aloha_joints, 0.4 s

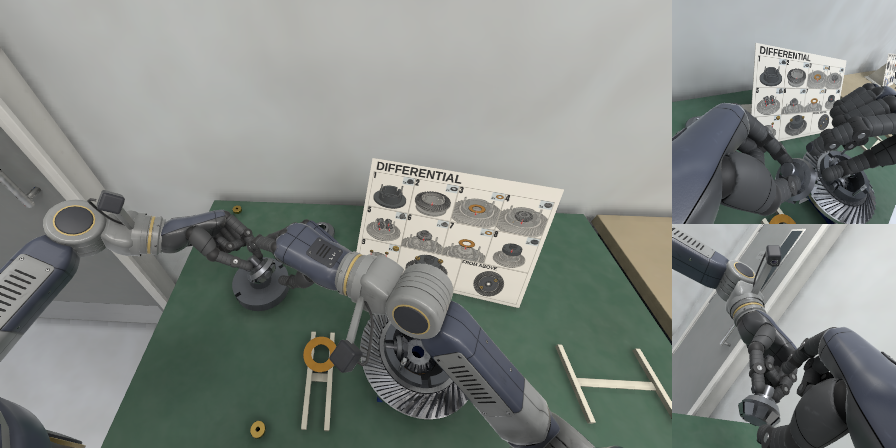R joints 33 23 -74 120 40 -42 -10, 385 125 307, 30 64 -71, 33 63 71, 38, tips 15 11 125, 15 83 125, 7 43 74, -10 40 66, -21 39 59. L joints 82 62 -86 101 123 -65 2, 403 164 291, -36 -79 -50, -91 42 0, 1, tips 15 -36 124, 15 -60 126, 6 -45 63, -11 -43 55, -22 -42 50. Torso joints 700. Base. Camera 112 6 710, 67 4 -74, 5 -100 0
[1.437, 1.088, -1.503, 1.754, 2.142, -1.141, 0.040, 0.02, 0.015, -0.036, 0.124, 0.015, -0.060, 0.126, 0.006, -0.045, 0.063, -0.011, -0.043, 0.055, -0.022, -0.042, 0.050, 0.582, 0.410, -1.288, 2.088, 0.706, -0.732, -0.174, 0.39, 0.015, 0.011, 0.125, 0.015, 0.083, 0.125, 0.007, 0.043, 0.074, -0.010, 0.040, 0.066, -0.021, 0.039, 0.059, 0.700, 0.000, 0.000, 0.000]

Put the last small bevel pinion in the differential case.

[1.437, 1.088, -1.502, 1.754, 2.144, -1.141, 0.040, 0.00, 0.021, -0.067, 0.110, 0.022, -0.029, 0.110, 0.006, -0.045, 0.063, -0.011, -0.044, 0.055, -0.022, -0.042, 0.050, 0.521, 0.396, -1.291, 1.991, 0.676, -0.644, -0.197, 0.40, 0.015, 0.010, 0.125, 0.015, 0.084, 0.125, 0.007, 0.043, 0.074, -0.010, 0.040, 0.066, -0.021, 0.039, 0.059, 0.701, 0.000, 0.000, 0.000]
